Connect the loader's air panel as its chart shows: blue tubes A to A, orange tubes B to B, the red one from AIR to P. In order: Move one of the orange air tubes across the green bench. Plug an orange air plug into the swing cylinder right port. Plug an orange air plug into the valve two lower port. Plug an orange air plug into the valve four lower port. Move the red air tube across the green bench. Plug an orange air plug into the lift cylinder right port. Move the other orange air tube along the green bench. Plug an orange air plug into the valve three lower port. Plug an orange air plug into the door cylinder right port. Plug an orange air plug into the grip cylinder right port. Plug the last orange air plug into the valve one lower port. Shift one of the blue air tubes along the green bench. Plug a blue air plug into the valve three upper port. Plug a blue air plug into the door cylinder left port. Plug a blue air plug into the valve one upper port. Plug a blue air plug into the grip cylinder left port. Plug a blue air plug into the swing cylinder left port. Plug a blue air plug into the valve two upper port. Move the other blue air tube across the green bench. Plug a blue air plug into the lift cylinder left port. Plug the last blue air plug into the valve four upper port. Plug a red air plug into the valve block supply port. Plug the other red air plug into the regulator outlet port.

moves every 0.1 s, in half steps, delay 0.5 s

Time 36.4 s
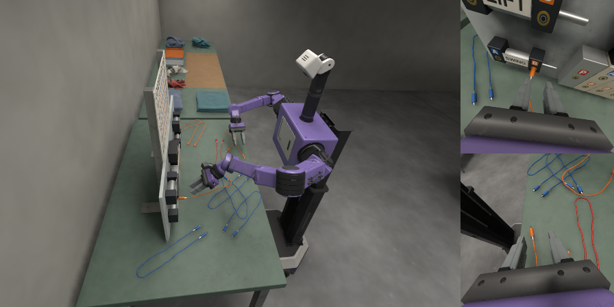C539 R535721535522567430405500470046e592678625 L473708431424562479474500596029e558635384

L511516592500432500500e428536655
L525512592505436493500e448528647
L532510577508448489500e468522614
L531508561512460488500
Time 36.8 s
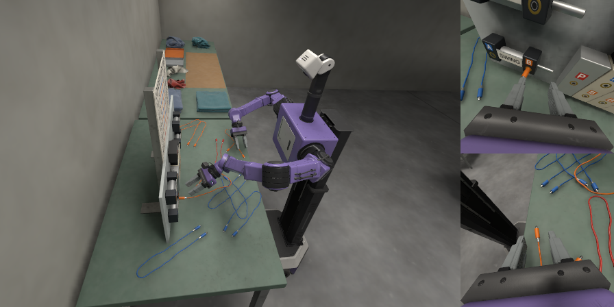C539 R537725534525568431406501467046e591677625 L469711437423552463456500590047e547639397

L535510549517470487500
L538512546521474486500
L533514541519478487500
L524516537514478490500
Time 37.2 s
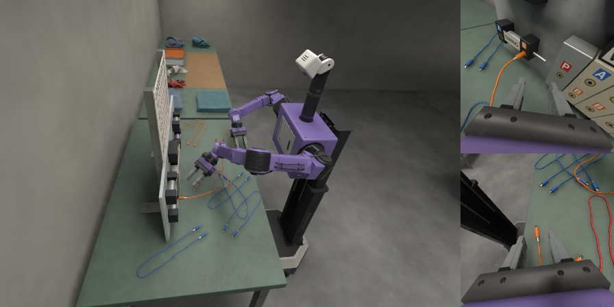C539 R537725534525567431406501467046e590676625 L472714452442554439427500569047e537644421

L513526537509476494500
L508538542505472497500
L505544538502476498500e496542564
L505544527500482500500e497546546
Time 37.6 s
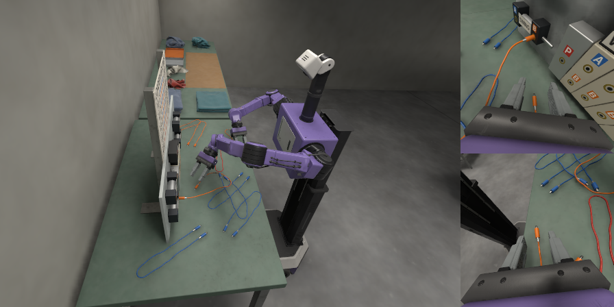C539 R537725534525568431406501467046e590677625 L478715460457564437417499556047e536644429

L503532515e500530524
hold
hold
hold
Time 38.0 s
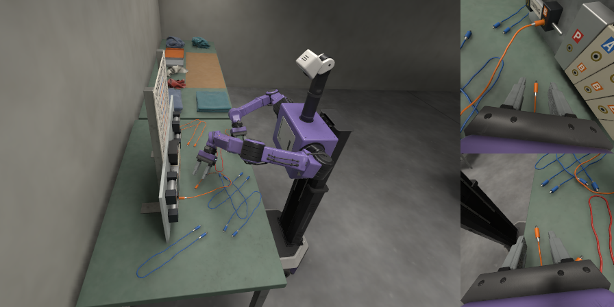C539 R537725534525568431406501467046e590677625 L480721467468568434410500543047e535649438

hold
hold
Le504482513
Le509462528
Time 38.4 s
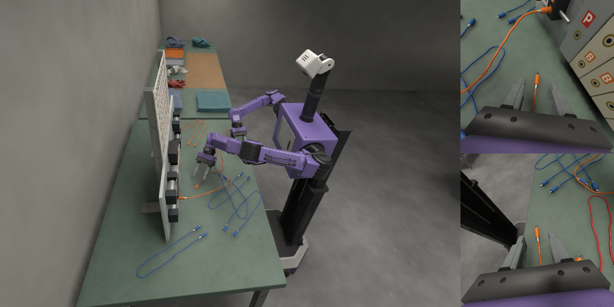C539 R537725534525568431406501467046e590677625 L480725468471568432408500539047e535653442

Le515448539
Le517448548
Le519454548
hold
hold
